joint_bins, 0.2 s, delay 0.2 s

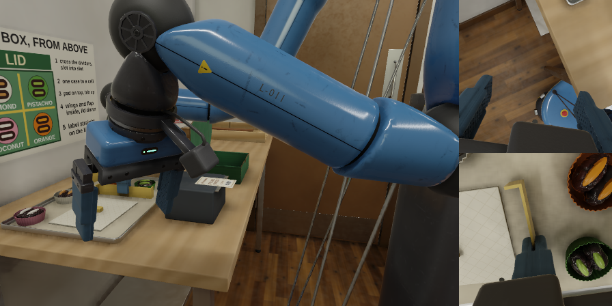R joints 1 16 78 0 -94 12, 536 -227 828, -1 0 -100, -23 -97 0, 2. L joints -4 -7 123 15 -101 -41, 425 135 933, 22 -27 -94, -76 -64 0, 94. Torso joints 739. Base. Camera 324 482 1100, -7 -97 -24, -100 7 3

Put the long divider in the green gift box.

128 127 141 128 116 128 8 128 128 128 128 128 128 255 128 128 128 128
